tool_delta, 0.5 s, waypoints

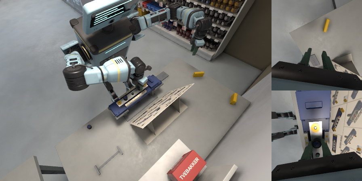R -24 691 492, 0 100 0, 75 0 -66, 28. L 391 640 764, 1 100 1, 4 1 -100, 36. Base. Camera 887, -6 83 56, 100 7 0

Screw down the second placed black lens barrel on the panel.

R500500500500500475515 L500500500 B500500500
